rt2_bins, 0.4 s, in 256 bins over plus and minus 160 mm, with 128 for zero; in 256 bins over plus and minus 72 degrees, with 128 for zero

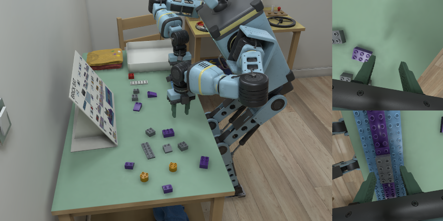R 318 -26 72, 0 0 -100, 100 8 0, 49. L 371 335 85, 2 -4 -100, -97 -25 -1, 48. Base. Camera 558 1457 893, -9 -81 -57, -99 12 -1

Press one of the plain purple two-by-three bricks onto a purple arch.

0 184 153 132 128 128 185 142 112 199 122 119 126 109 143 128 128 128
